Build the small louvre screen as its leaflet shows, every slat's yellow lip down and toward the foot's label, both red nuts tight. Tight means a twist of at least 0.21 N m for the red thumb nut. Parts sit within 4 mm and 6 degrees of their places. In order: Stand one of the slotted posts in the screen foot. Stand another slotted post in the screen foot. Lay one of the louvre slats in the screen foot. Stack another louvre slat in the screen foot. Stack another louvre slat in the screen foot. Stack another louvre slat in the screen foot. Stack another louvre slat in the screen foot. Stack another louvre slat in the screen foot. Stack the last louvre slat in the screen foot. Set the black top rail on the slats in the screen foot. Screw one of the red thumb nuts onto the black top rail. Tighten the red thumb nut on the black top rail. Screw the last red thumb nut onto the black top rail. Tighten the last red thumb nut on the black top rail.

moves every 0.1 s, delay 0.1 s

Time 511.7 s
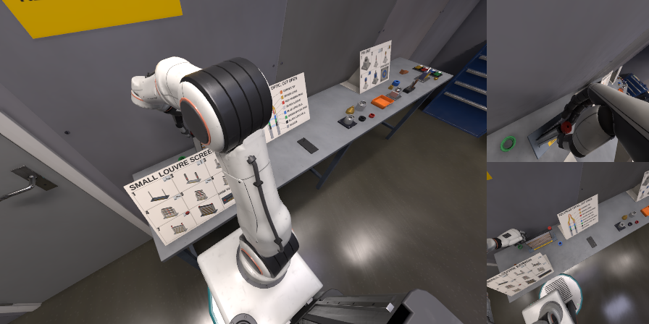C552 R441637404502600499543500590034t521539677i534594678m509595678r486557594l470555585e493537301 E466552

R503498498501468501500
R503498498500468501500
R502498498500470502500
R502498499501473502500
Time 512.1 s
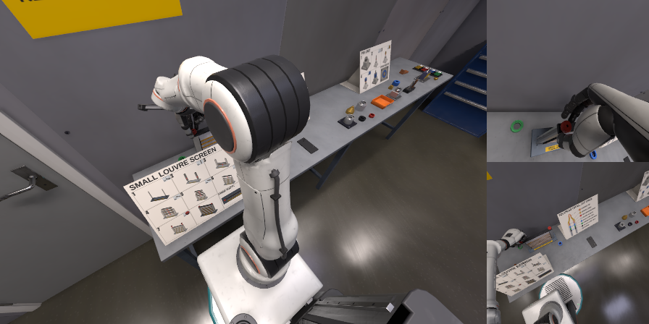C552 R441637404502600499495501600034t521539677i534594678m509595678r486557594l470555585e502534294 E466552

R502498499501478501500
R502498500500481501500
R502499500500482501500
R502499500500482501500
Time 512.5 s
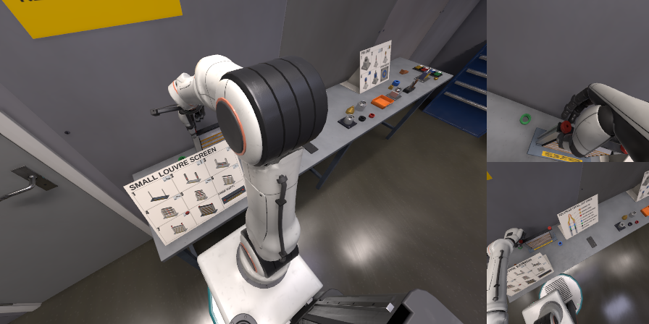C552 R441637404502600501459500591034t521539677i534594678m509595678r486557594l470555585e506533292 E466552

R502499499500482501500
R502499500499483501500
R502500499499482501500
R502500499499481501500
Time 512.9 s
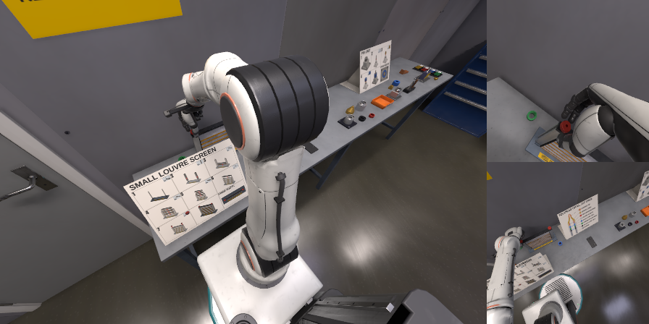C552 R441637404502600501438500579034t521539677i534594678m509595678r486557594l470555585e507533294 E466552

R501499500500480501500
R501499500500478501500
R502499500499474501500
R501499501499471501500
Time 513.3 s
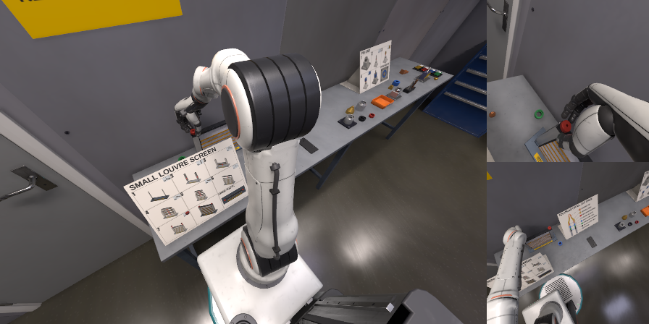C552 R441637404501600502413500550034t521539677i534594678m509595678r486557594l470555585e506535301 E466552

R501500501499469501500
R501500500498468501500
R501499500498467501500
R501499500498467500500
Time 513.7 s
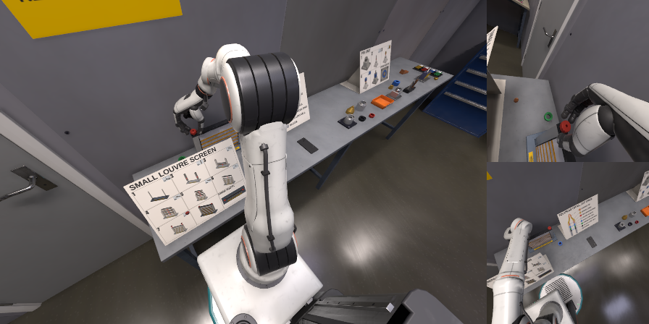C552 R441637404500600502400500509034t521539677i534594678m509595678r486557594l470555585e505538310 E466552

R501500500498467500500
R501500500498469500500
R501499500498472500500
R501499500498475500500
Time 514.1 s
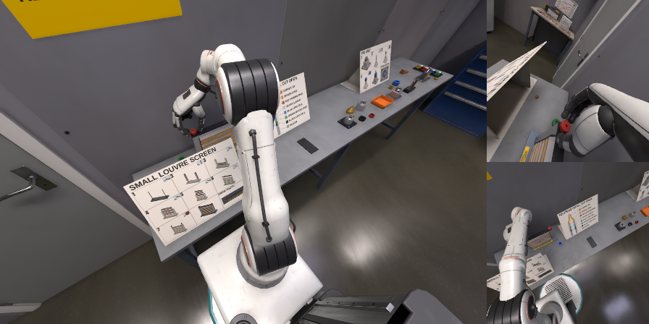C552 R441637403499600502408500461034t521539677i534594678m509595678r486557594l470555585e501545323 E466552

R500499499499480499500
R500500499499484499500
R500500499499490499500
R501500499499495499500
